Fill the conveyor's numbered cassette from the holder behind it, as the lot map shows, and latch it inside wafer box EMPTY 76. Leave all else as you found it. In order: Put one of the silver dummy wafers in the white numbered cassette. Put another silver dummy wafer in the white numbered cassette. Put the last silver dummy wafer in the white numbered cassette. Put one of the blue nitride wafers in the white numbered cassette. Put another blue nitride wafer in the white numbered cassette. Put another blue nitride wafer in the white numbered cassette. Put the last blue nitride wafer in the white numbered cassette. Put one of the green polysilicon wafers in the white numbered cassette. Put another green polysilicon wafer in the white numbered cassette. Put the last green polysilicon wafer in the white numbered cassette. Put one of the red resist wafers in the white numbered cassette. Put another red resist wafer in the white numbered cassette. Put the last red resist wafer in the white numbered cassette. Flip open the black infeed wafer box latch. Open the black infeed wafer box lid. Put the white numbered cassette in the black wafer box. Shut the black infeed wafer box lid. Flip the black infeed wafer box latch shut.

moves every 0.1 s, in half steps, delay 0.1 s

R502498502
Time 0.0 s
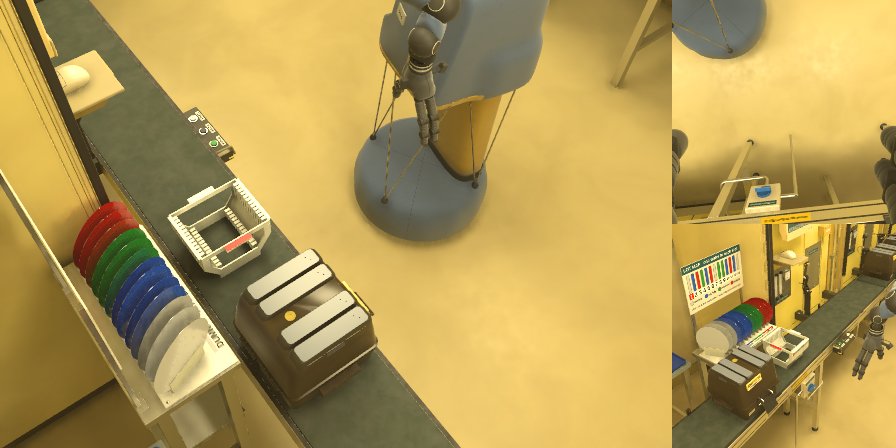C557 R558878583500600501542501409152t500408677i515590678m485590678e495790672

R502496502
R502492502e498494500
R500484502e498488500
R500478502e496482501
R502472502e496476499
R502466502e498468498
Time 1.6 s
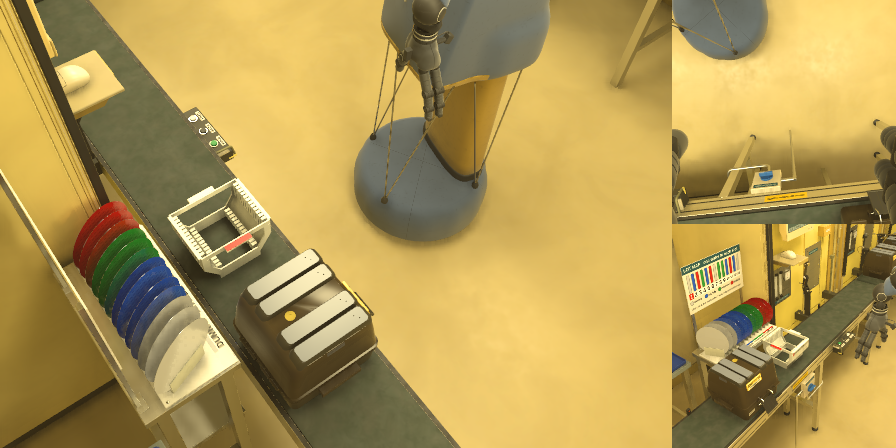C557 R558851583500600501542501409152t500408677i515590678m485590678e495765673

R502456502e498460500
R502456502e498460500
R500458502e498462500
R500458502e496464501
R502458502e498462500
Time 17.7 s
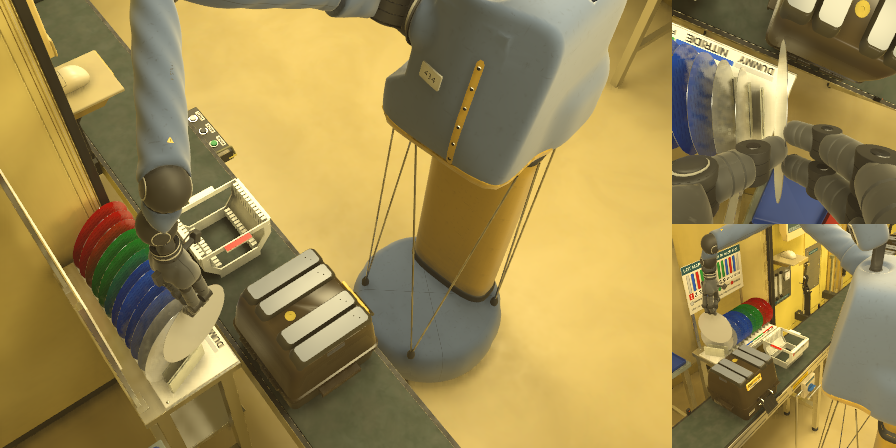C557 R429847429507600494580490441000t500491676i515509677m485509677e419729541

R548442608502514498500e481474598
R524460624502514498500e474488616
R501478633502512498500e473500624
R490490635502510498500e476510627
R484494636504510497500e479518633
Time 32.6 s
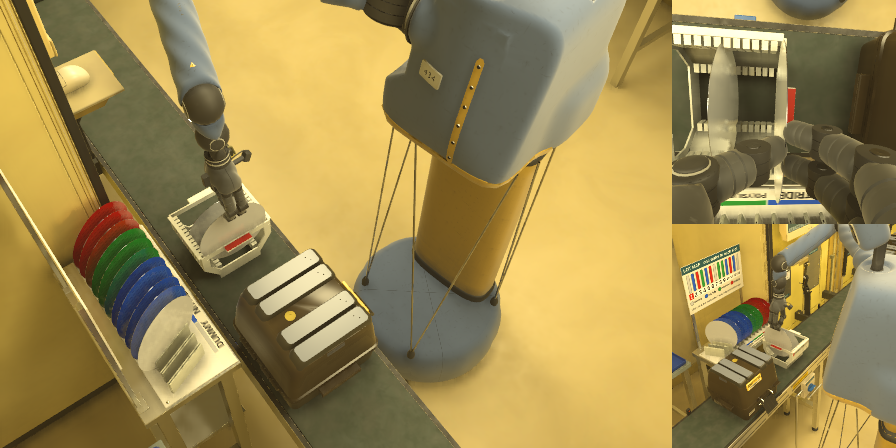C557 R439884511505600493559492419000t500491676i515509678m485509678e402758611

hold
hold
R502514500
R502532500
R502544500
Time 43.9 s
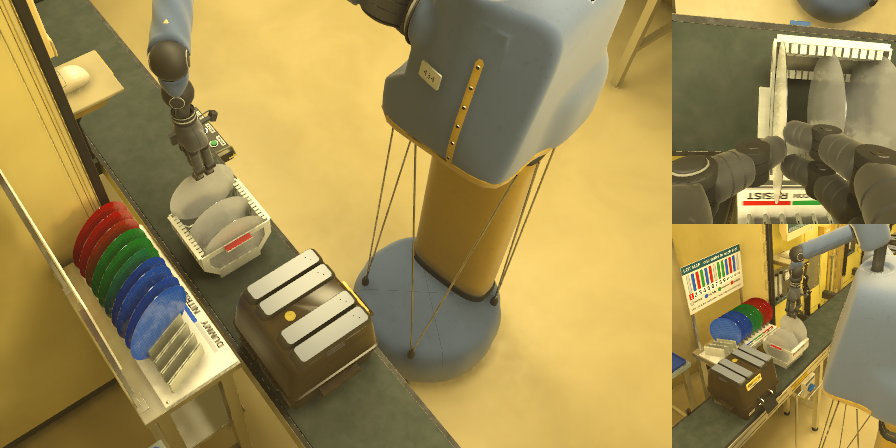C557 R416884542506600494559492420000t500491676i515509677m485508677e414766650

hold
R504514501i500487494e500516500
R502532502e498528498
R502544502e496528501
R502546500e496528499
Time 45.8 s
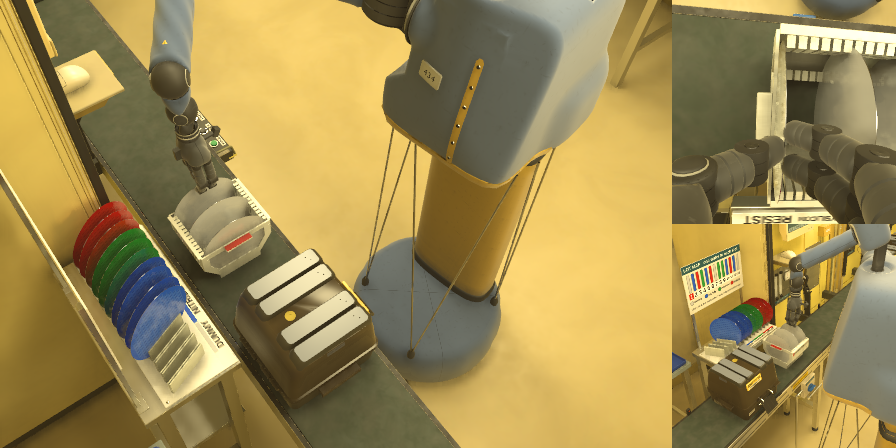C557 R416899542505600493559491420000t500489676i515509678m485509678e412774648

Rt500497499i500504499m500504499
hold
Rt500497500i500502500
Ri500502501m500502501
Rt500498501
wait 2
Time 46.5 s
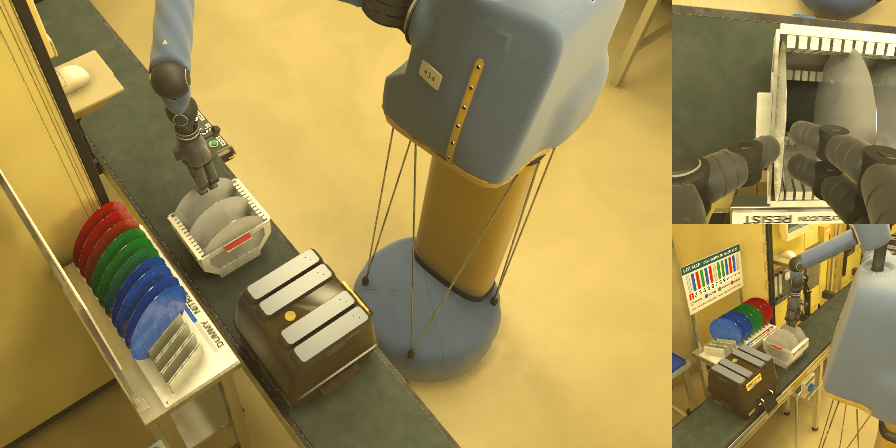C557 R416899542505600493559491420007t500485676i515514678m485515678e412774648

R504472499t500499500
R503444493
R499422468500496502500
R492412437502494502500e479458445
R486414399502492500500e467448408
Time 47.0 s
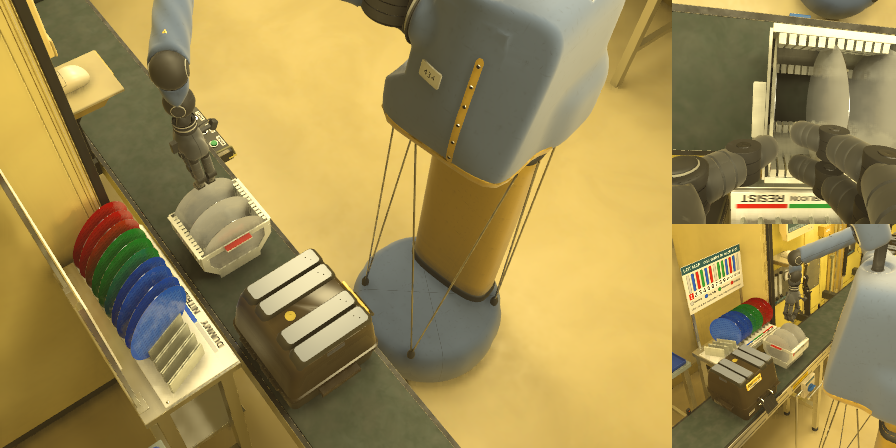C557 R416887538505600493561492421008t500484677i515514678m485515678e412772648

R481424371502490500500e464444378
R482434363502488500500e468448365
R482436361500488502500e476454366
R482446361500486502500e482460365
R481460357500484502500e489466356
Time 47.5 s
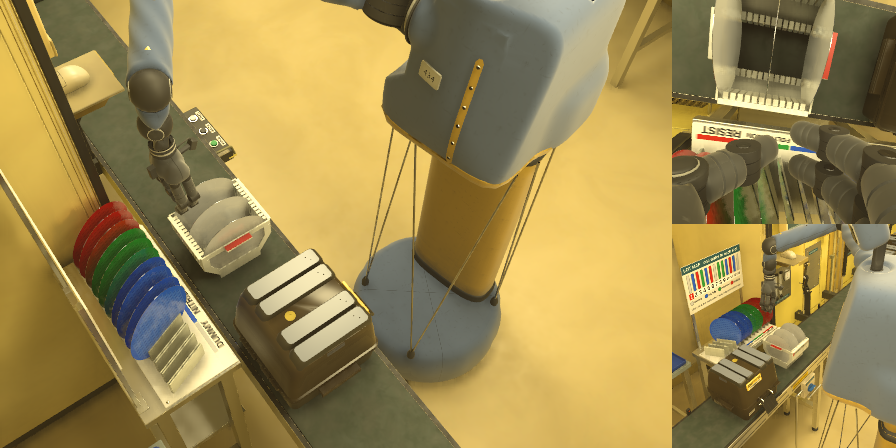C557 R410869503505600495568493427008t500484676i515514678m485515678e404757616

R480478353500484502500e495478355
R480490349498482502500e502488350
R478500350498482502500e510496348
R478502354499482504500e518498351
R482506367499482504500e523506365
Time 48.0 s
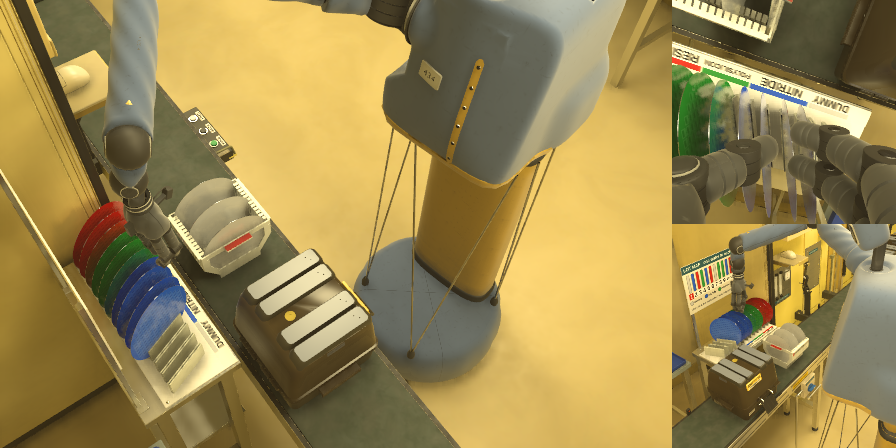C557 R403865463506600497579494439008t500484676i515514678m485515678e403750575

R484510389499486504500e524512385
R491528431498490502500e516522422
R497546468
R499544494
R502534500
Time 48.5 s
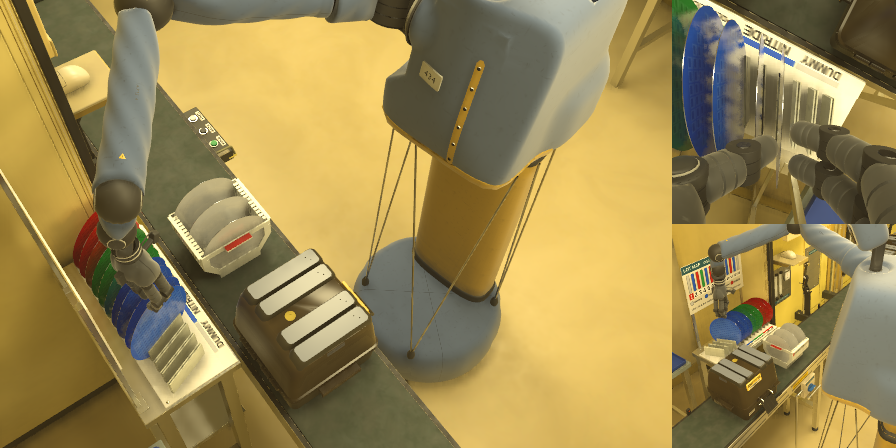C557 R400873442505600498585494447008t500484676i515514678m485515678e408753548

R508524499
R513514494
R512506496
hold
hold
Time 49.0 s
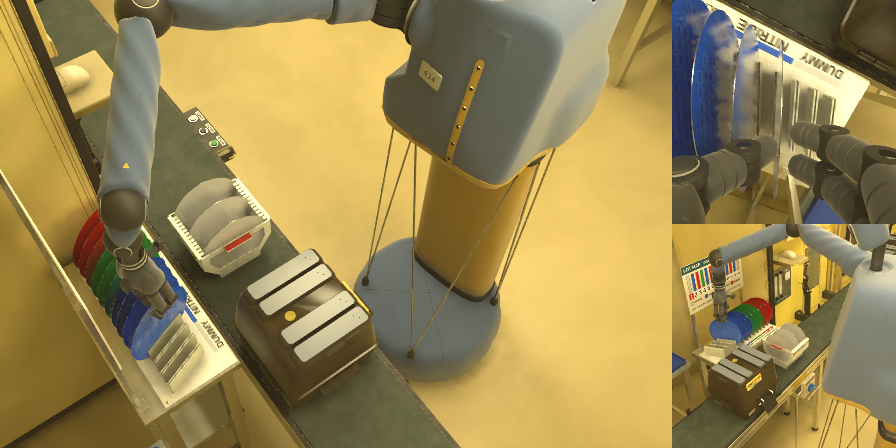C557 R401878441505600497585495447008t500484676i515514678m485515678e408757547

hold
hold
Rt500504500i500496500m500496500
Rt500505500i500495500m500495500
Rt500505500i500495500m500495500
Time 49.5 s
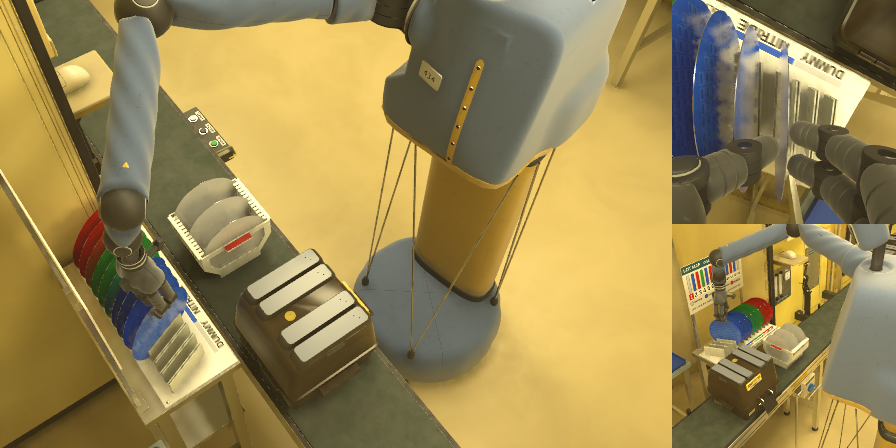C557 R401878441505600497585494447005t500486677i515513678m485513678e408757547

Rt500505500i500495500m500495500
Rt500503499i500498499m500497499
Rt500509496i500493497m500493497
R502494500t500515492i500489494m500489494
R502480500t500516492i500488494m500488494
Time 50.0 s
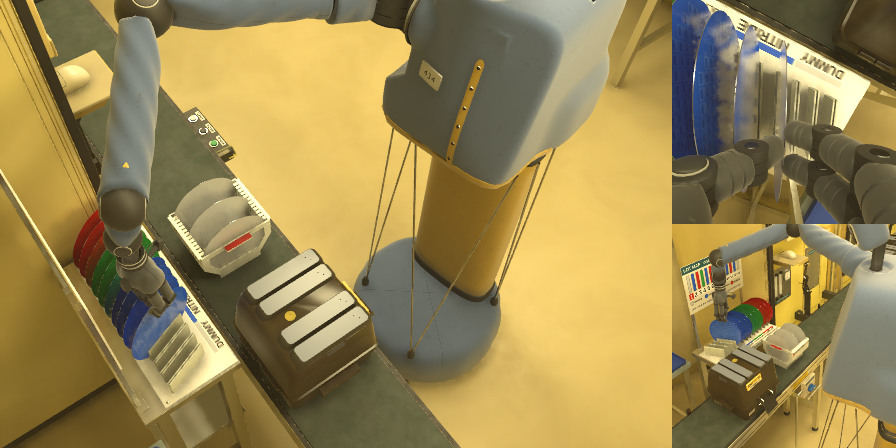C557 R401878441505600497585494447000t500490676i515509678m485509678e408757547

R504464499i500487494m500488494
R504456501498500498500i500488495m500488495
R504458501
R502474502
R504490499
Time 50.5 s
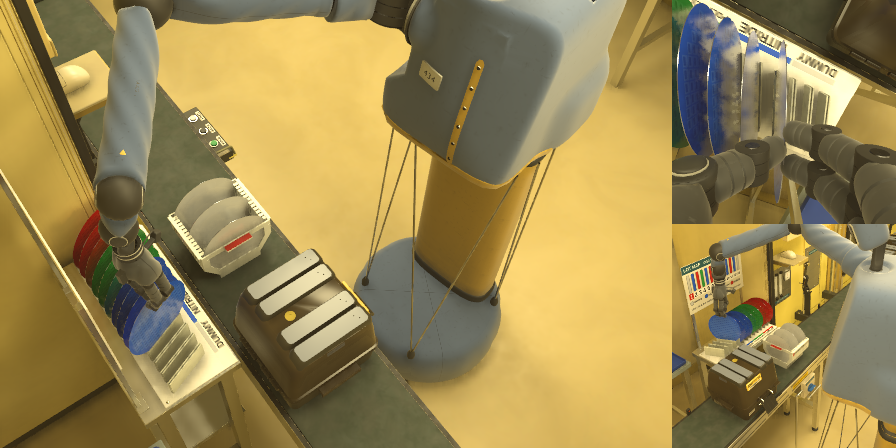C557 R401870441506600496585493447000t500491676i515508677m485508677e408754550

hold
hold
R504478501500500498500e504488497
R507454505e503480506
R520428513498504498500e501472518
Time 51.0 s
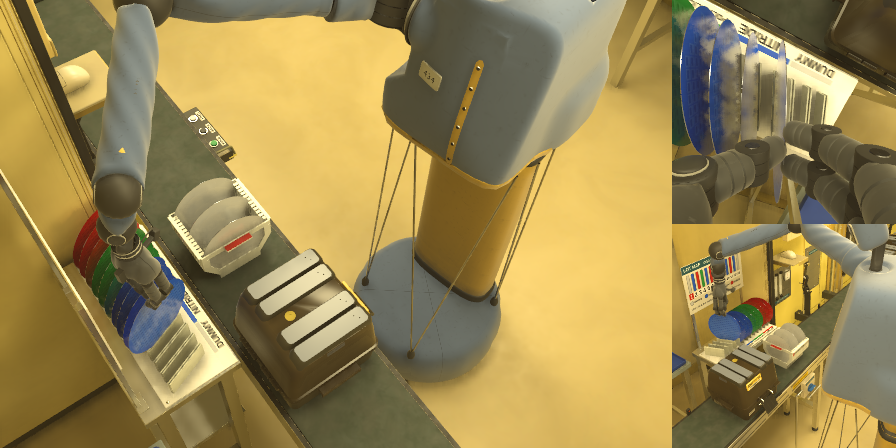C557 R401867442507600496584492447000t500491676i515508677m485508677e408752550

R540416524500506498500e505448530
R559414537500510498500e508434537
R572418545500512498500e505444546
R578426558502514498500e499464557
R579428572502516500500e495472570
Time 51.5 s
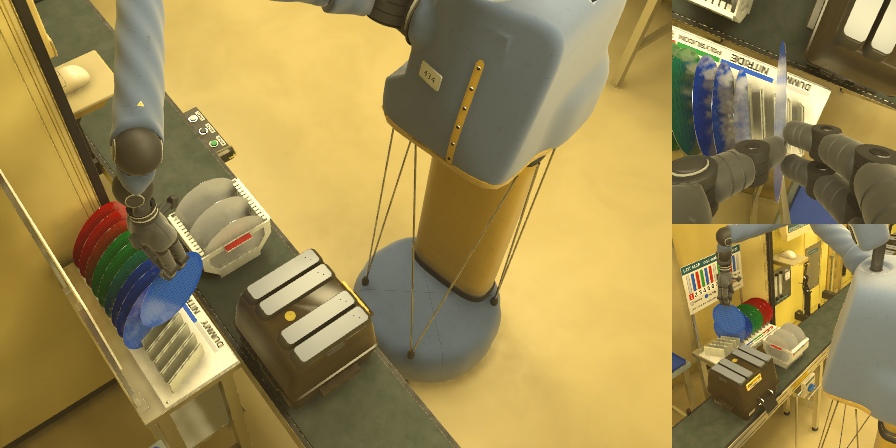C557 R414847450507600494580491440000t500491676i515508677m485508677e409738561

R571438590502516500500e493480584
R564450605502516498500e492490599
R550468620502516498500e492502611
R539482627502516498500e493510619
R533490630504514497500e496520622
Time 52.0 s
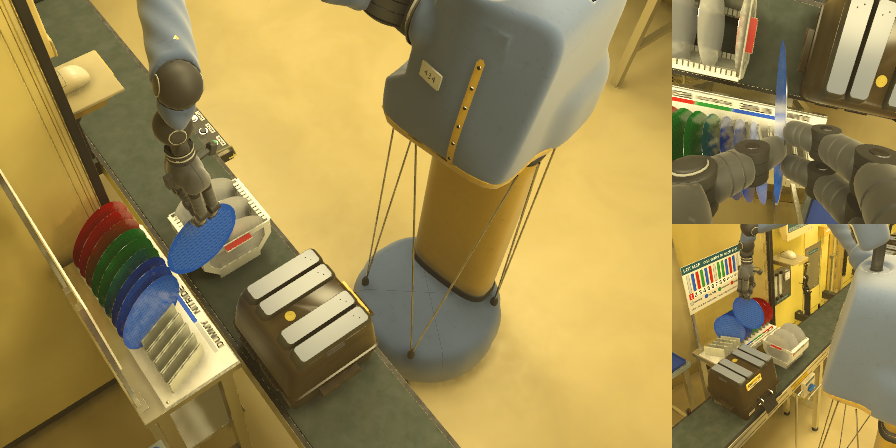C557 R430834477505600493570492429000t500491676i515508677m485508677e408732586

R531492629504514497500e501522621
R528502621504514497500e511508618
R526514607502512498500e519494606
R521540580502508498500e512512575
R514568548504506499500e494538539
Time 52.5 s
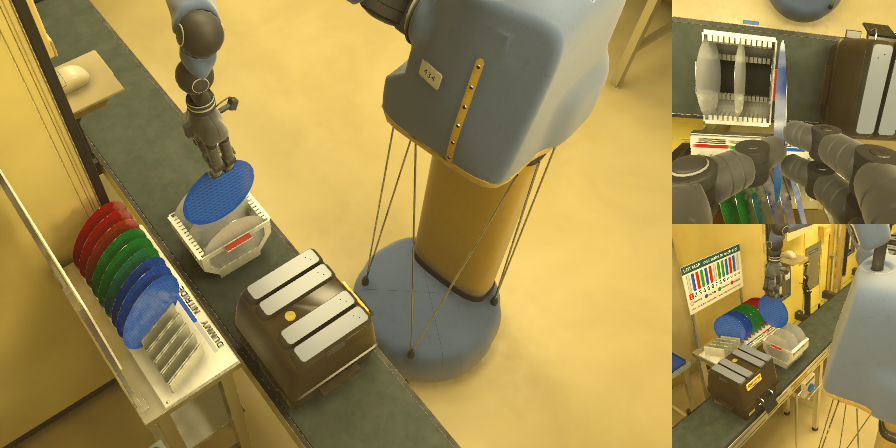C557 R437836509505600492561491421000t500491676i515508677m485508677e410734617

R506590523e486548512
R503594506e484546499
R502592502500500500500e485546496
R504590501e485548494
R505576503e489540494
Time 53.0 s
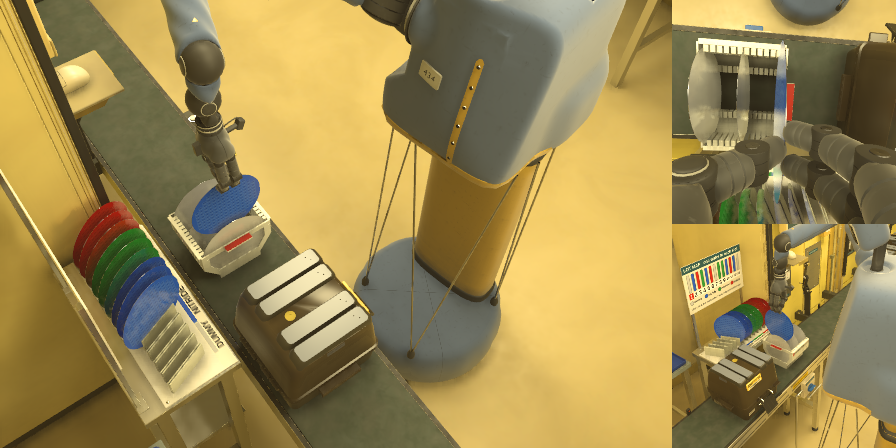C557 R437860513505600494559492420000t500491676i515508677m485508677e407744619

R504556501e491532497
R504528499e495522505
R504510501e499512506
hold
R504496499
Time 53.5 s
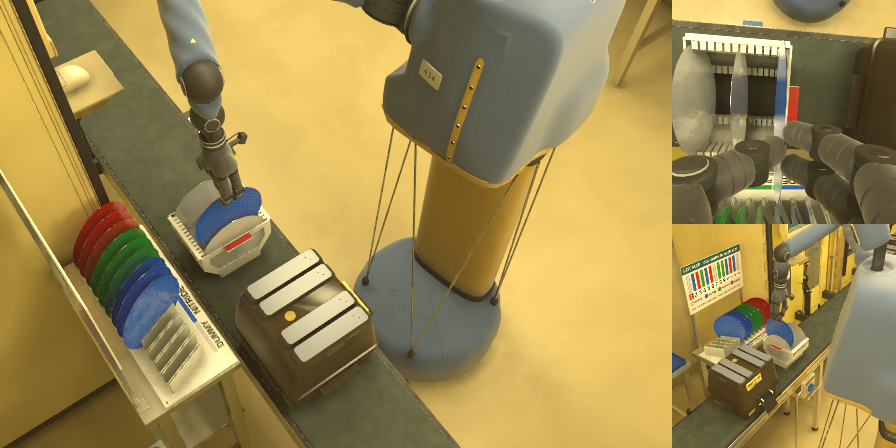C557 R437871514505600494559492420000t500491676i515508677m485508677e405750617

hold
hold
R502506500
R502516502
R502526502
R502530502
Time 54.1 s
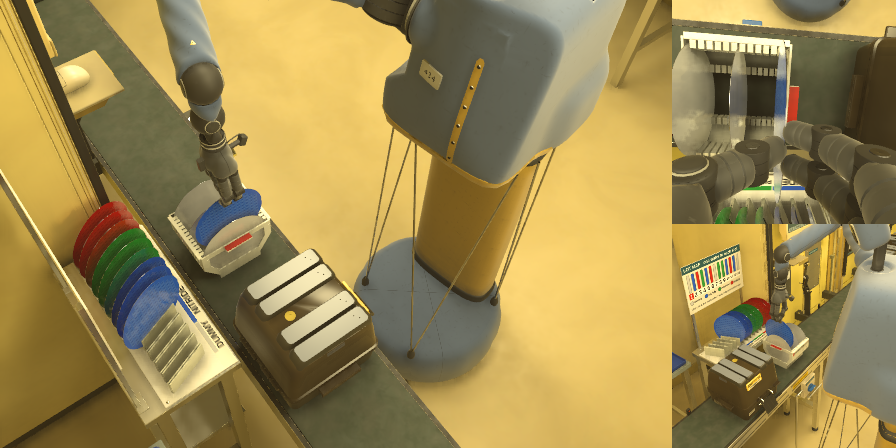C557 R437873514505600494559492420000t500491676i515508677m485508677e405751616

R502530500
R502528500
R504528499
R504526499e495540505
R504514501e496538513
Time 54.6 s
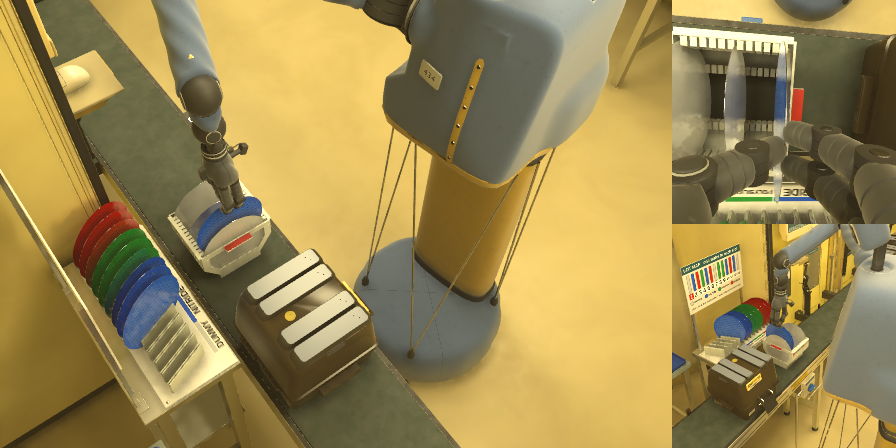C557 R437882514505600494559492420000t500491676i515508677m485508677e404756614

hold
R502496500
hold
hold
hold
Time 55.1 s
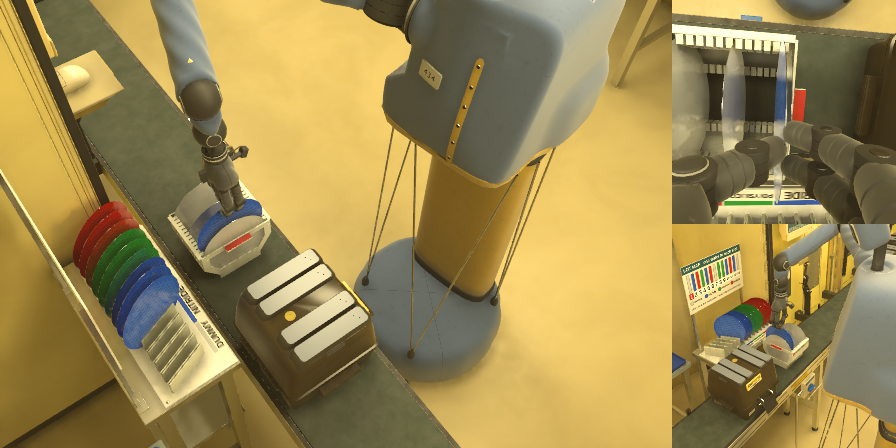C557 R437884514505600494559492420000t500491676i515508677m485508677e403760615

R504512499
R504528501
R504538501
R502538500
R502530500
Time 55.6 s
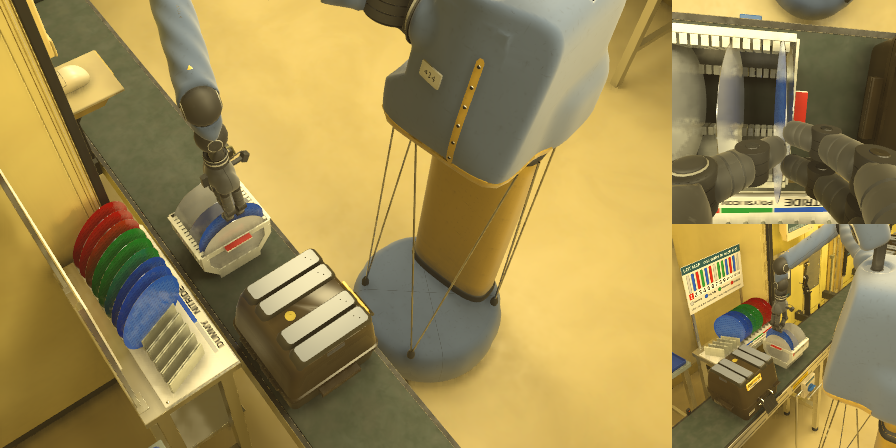C557 R437890514505600494559492420000t500491676i515508677m485508677e402763614

R502520500e500510498
R504510501
hold
hold
R502496500
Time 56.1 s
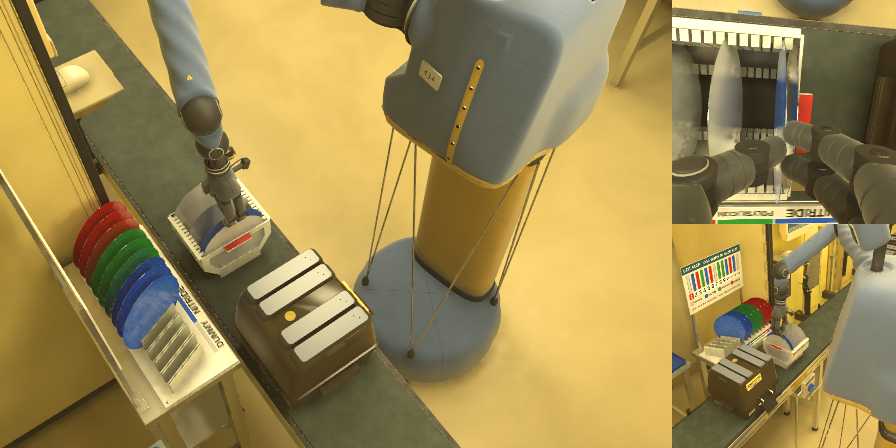C557 R437895514505600494559492420000t500491676i515508677m485508677e402765612

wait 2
Rt500508497i500494498m500494498
Rt500499500i500499500m500499500
Rt500498500i500501500m500501500
Rt500498500i500503500m500503500
Rt500497499i500504499m500504499
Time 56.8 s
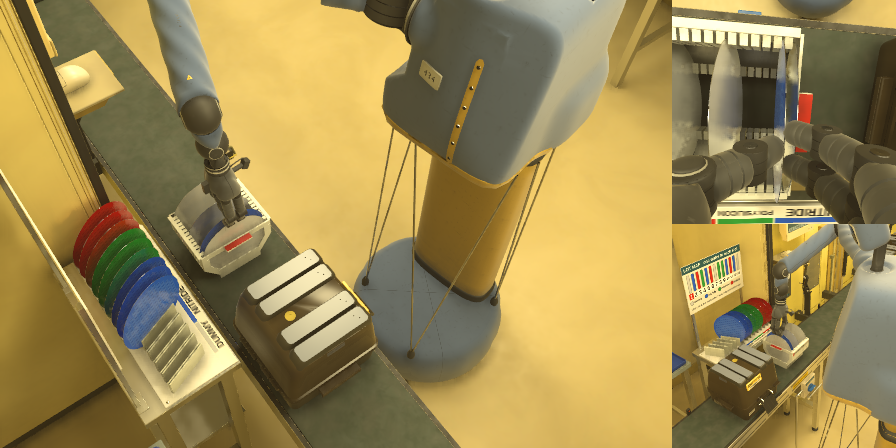C557 R437895514505600494559492420000t500488676i515509678m485509678e402765612

hold
Rt500497500i500503500m500503500
hold
Ri500502501m500502501
Rt500499501
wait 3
R504476499
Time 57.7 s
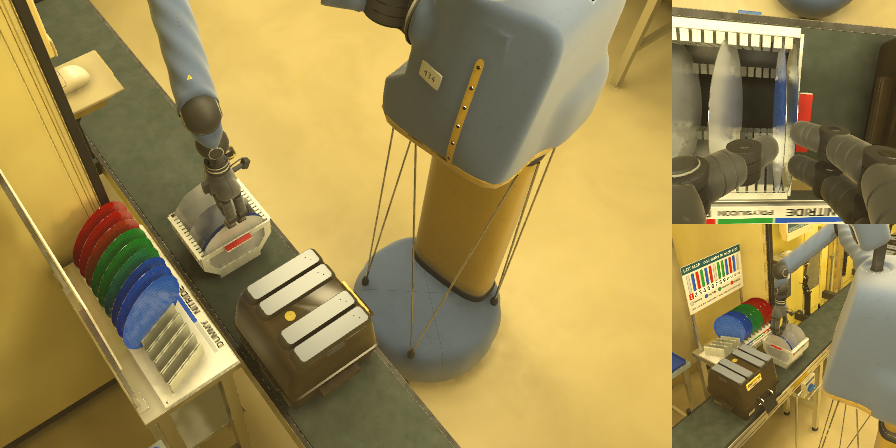C557 R437895514505600494559492420008t500484677i515515678m485515678e402765612

R501452496
R491426481500498500500
R479414459500496500500e504454487
R460416429502492502500e500448451
R444426404502488502500e498454427
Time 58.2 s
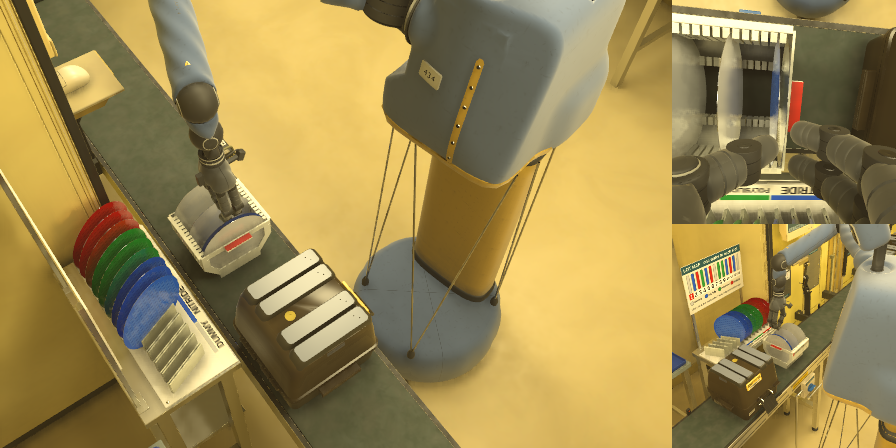C557 R434882510505600493560491421008t500484677i515515678m485515678e403759612

R436438391502484502500e500460413
R433446387500484502500e503464406
R433458387500482502500e504474400
R433472385500480502500e507482392
R432488383501478504500e510492385
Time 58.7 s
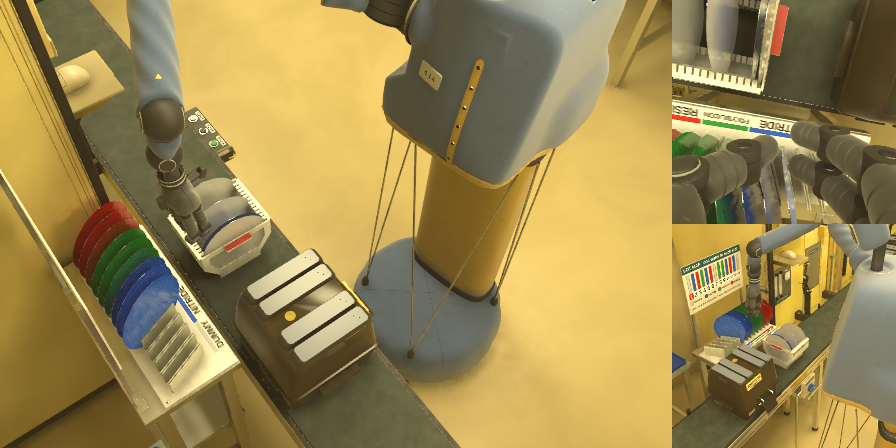C557 R417866481506600495571493430008t500484677i515515678m485515678e403747588

R430500384501478504500e515498380
R436504393501480504500e518502386
R447508409499482504500e517510404
R466526443499488504500e511520431
R484544474499494504500
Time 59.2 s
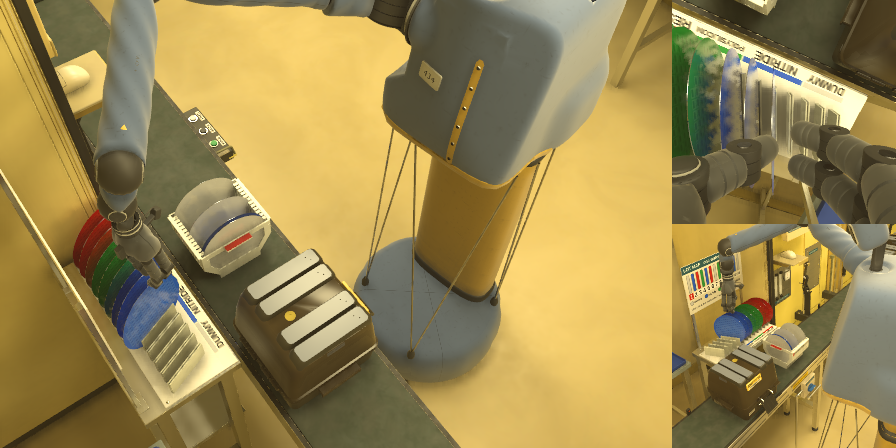C557 R399866452506600498583494445008t500484677i515515678m485515678e407745558

R495544493
R500536500
R502526502
R504520501
hold
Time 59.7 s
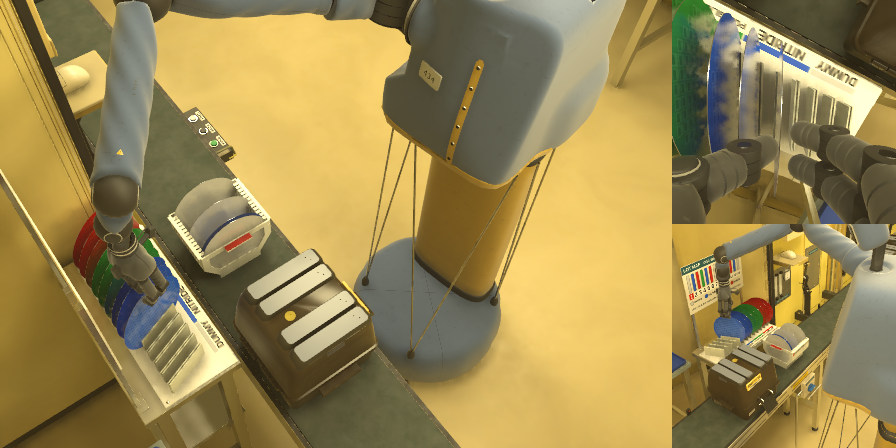C557 R396877448505600498585495447008t500484677i515515678m485515678e408751552

hold
hold
R504498501
hold
hold
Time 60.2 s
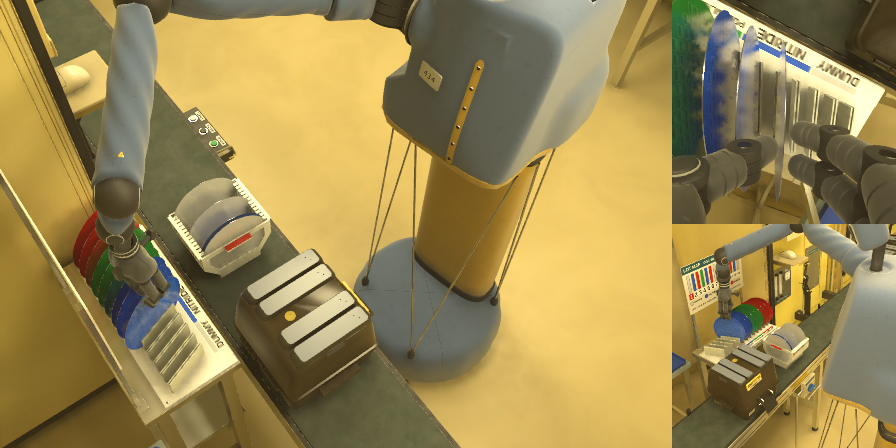C557 R396878448504600497585495447008t500484677i515515678m485515678e407752552

R502496500t500505500i500495500m500495500
hold
Rt500505500i500495500m500495500
Rt500505500i500495500m500495500
Rt500505498i500497499m500496499
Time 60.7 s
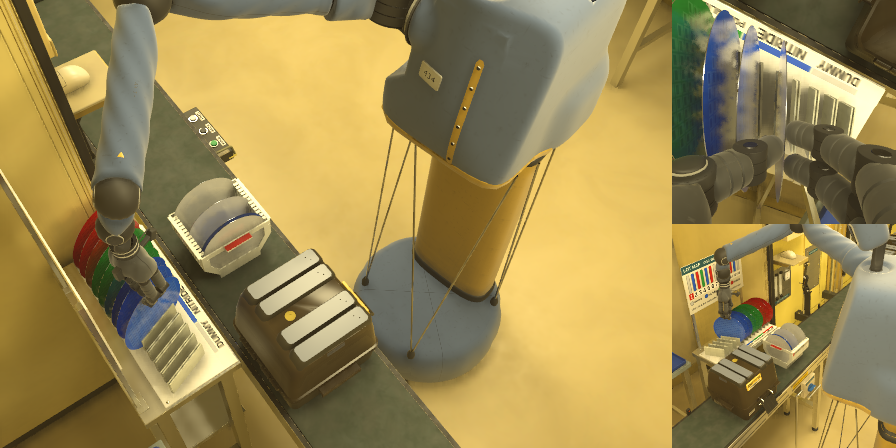C557 R396878448504600497585495447000t500489677i515510678m485510678e407752552

Rt500511494i500492496m500492496
R504488501t500516491i500488494m500487493
R504472499500500498500i500488494
R504460499t500516492i500488494
R502456502498500498500i500488495
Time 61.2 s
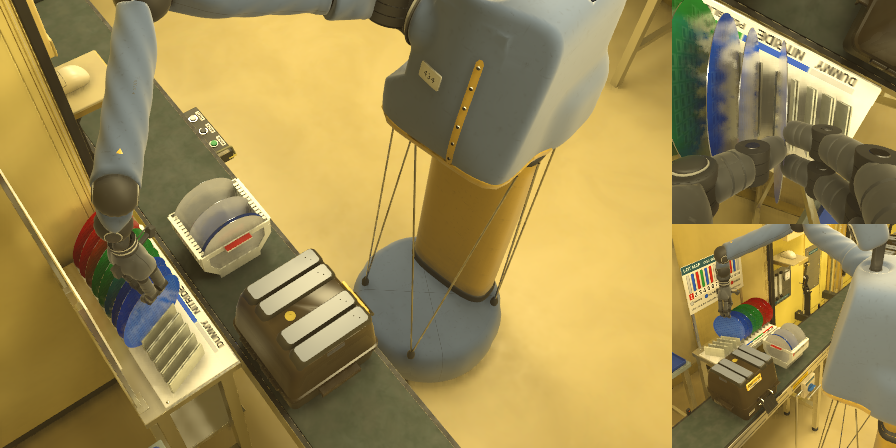C557 R396875448505600497585494447000t500491676i515508677m485508677e407751553

R504466501
hold
R504494499
hold
R502496500
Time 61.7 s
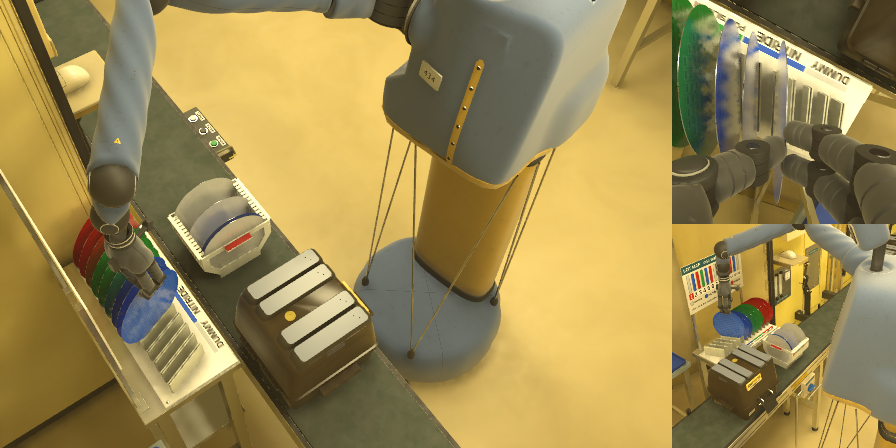C557 R396870448506600496585493447000t500491676i515509677m485508677e407749555

hold
hold
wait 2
R504476501e504488497
R509454505500500498500
R525432514500504498500
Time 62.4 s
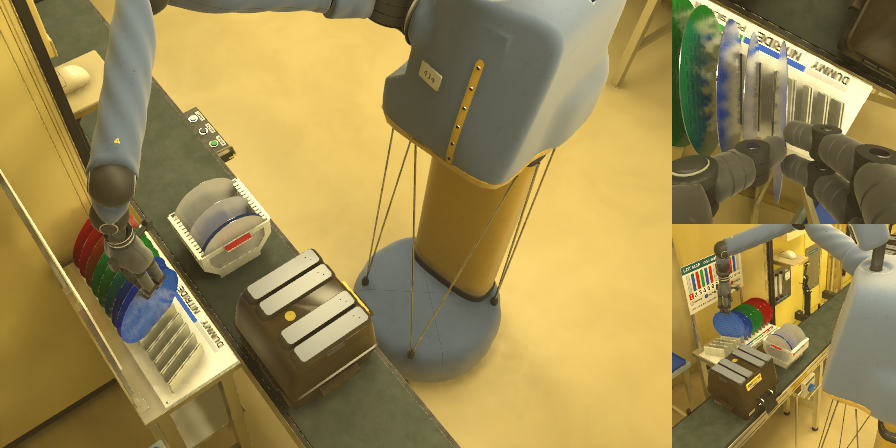C557 R396868448506600496585493447000t500491676i515509678m485508677e408747555

R545426529500508498500
R572424547500512498500e497468557
R589432563500516498500e495472570
R592442578500518498500e495478580
R582452592502518498500
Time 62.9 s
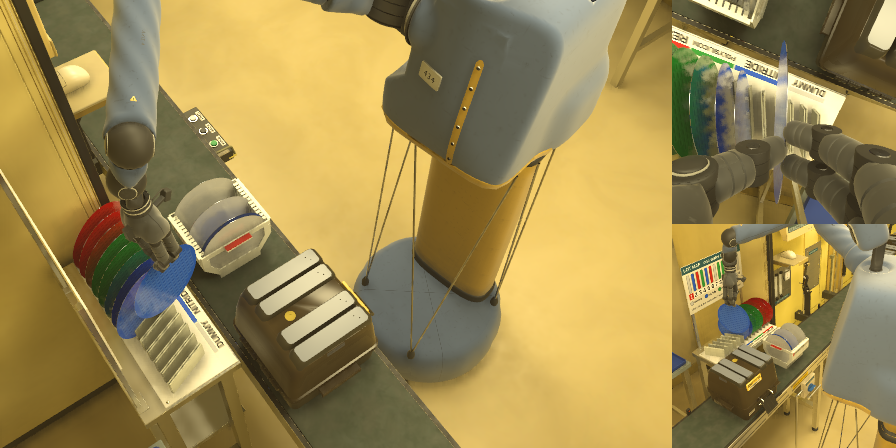C557 R410851458506600494580492440000t500491676i515509678m485508677e407738569

R566466607502516498500
R549478618502516498500e494508612
R537486626504516497500e497512620
R531490629504514497500e502520623
R527494629504514497500e506526627
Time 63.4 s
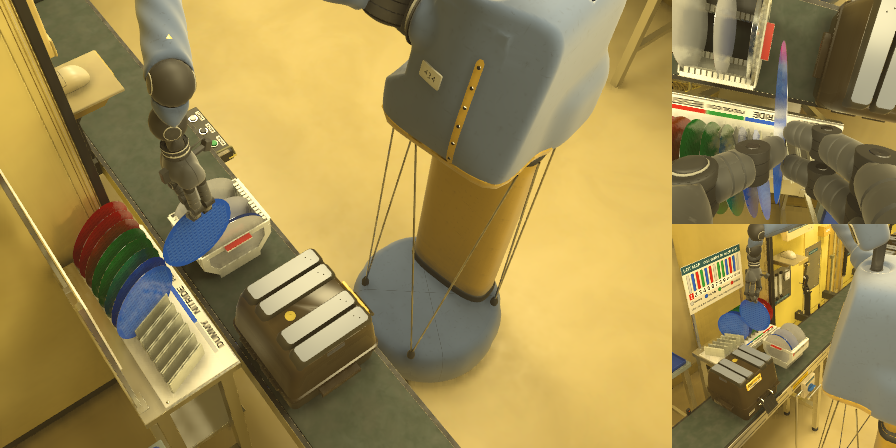C557 R425842487505600493569492428000t500491676i515509678m485508677e406737598

R526496625502514498500e514526623
R524512612502512498500e520516608
R521532590502510498500e518520586
R513560557504508499500e504534550
R507582529e493544519
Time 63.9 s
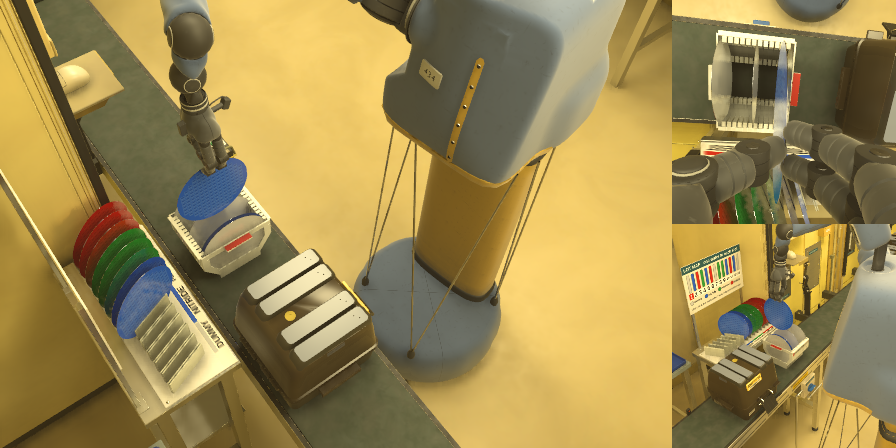C557 R431845517505600492560491421000t500491676i515509678m485508677e410742628

R504592510e488544500
R503588504
R504568501
R507546503t500515493i500487494
R507522503
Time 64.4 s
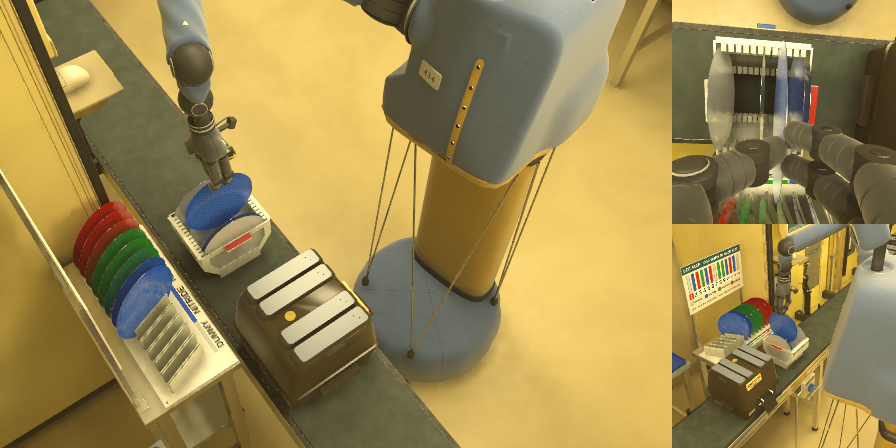C557 R431868521505600494559492420000t500491676i515509678m485508677e407752628

hold
R504498499
hold
hold
hold
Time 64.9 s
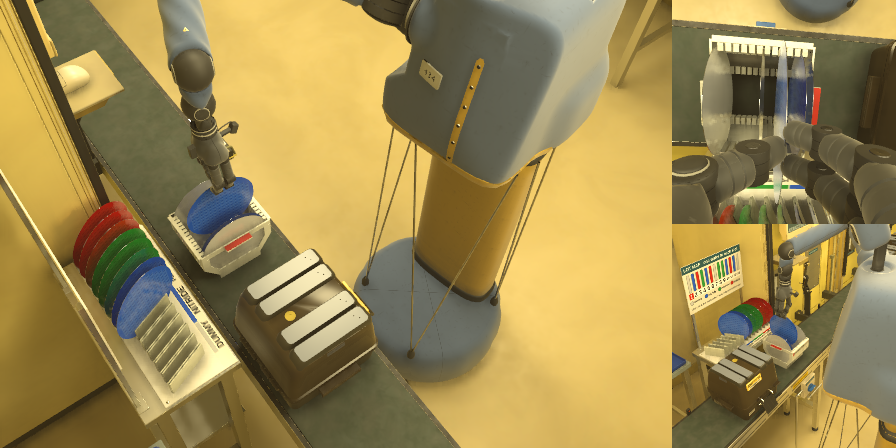C557 R432871521505600494559492420000t500491676i515509677m485508677e407754627

hold
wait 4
R504506499
R504516499
R504526497
R502528498
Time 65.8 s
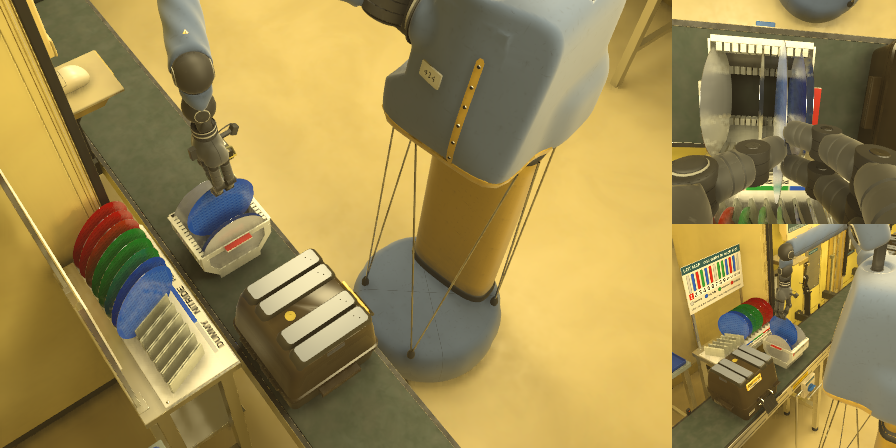C557 R432873521505600494559492420000t500491676i515509677m485508677e407755627

R502530500
R504530501
R504528499
R504524499
R504512499
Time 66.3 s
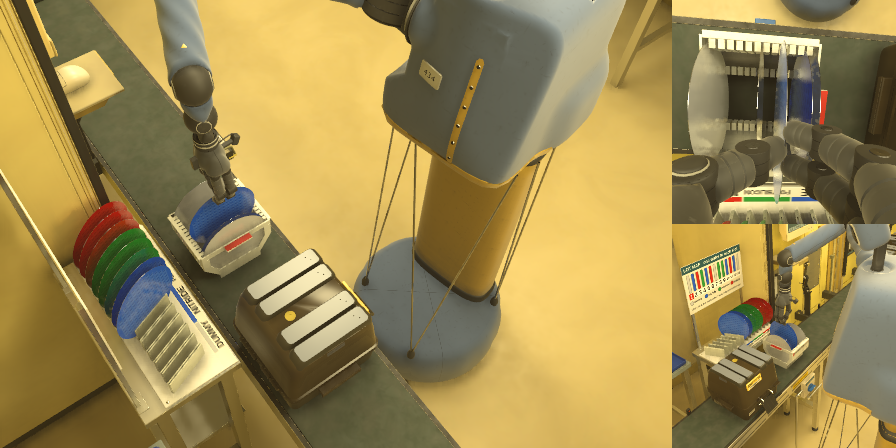C557 R432882521505600494559492420000t500491676i515509677m485508677e405759624

R504502501
hold
hold
R502512500
R502528500
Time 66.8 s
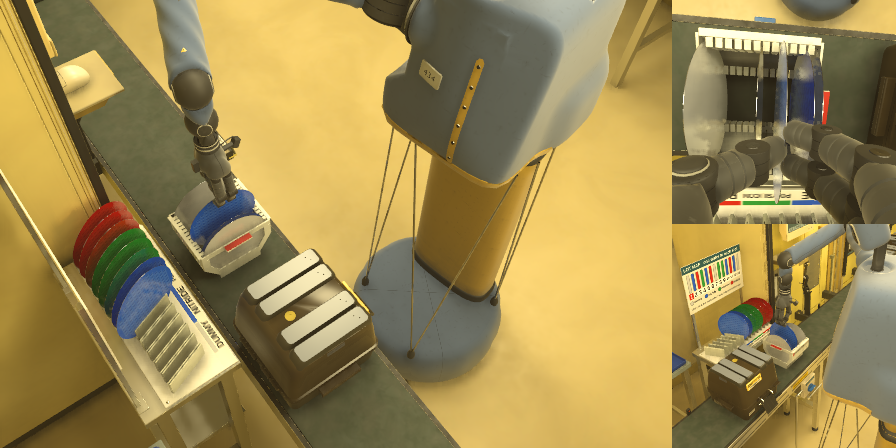C557 R432884521505600494559492420000t500491676i515509677m485508677e405760624

R502538500e496532499
R502538500e496544503
R502532500e497534507
R502520500e499520506
R504508499
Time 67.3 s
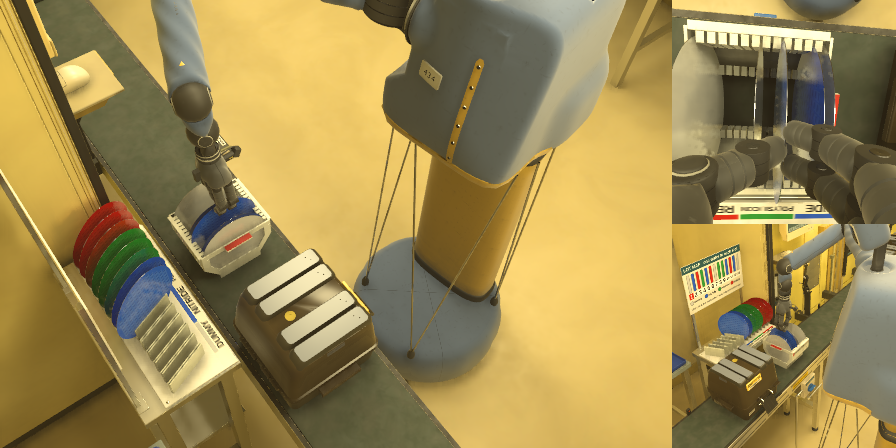C557 R431894521505600494559492420000t500491676i515509677m485508677e404767623

R504502501
hold
hold
Rt500511495i500490495m500491496
Rt500504499i500496499m500497499
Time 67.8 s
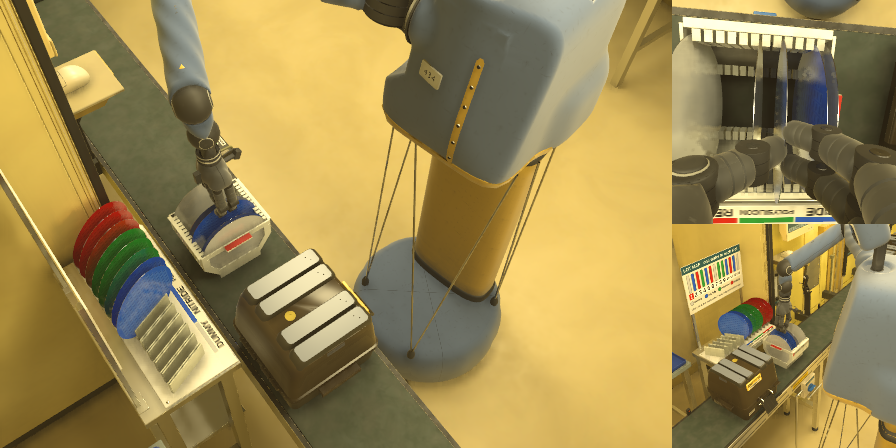C557 R431895521505600494559492420000t500491676i515509677m485508677e404768623

Rt500499500i500501500m500501500
Rt500498500i500502500m500502500
Rt500497499i500503499m500503499
Rt500497500i500504500m500503500
Rt500497500m500503500
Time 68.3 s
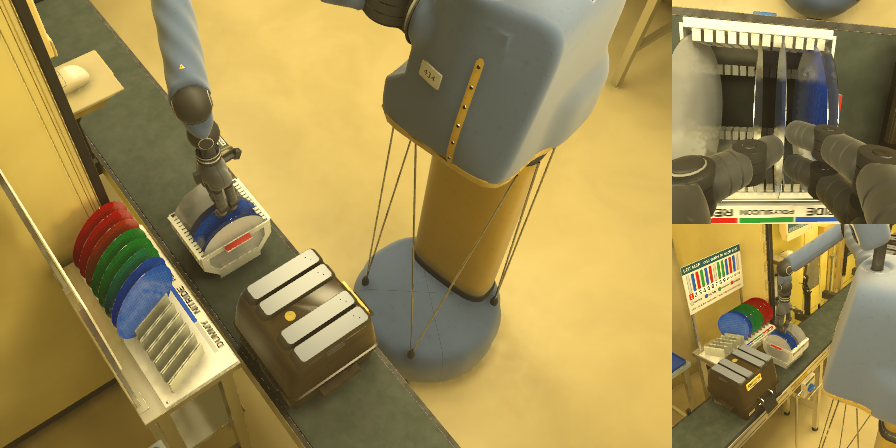C557 R431895521505600494559492420000t500488676i515511677m485511678e404768623

Rt500497500m500503500
Rt500498500m500502500
Ri500501500
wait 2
R504474499
R501448496
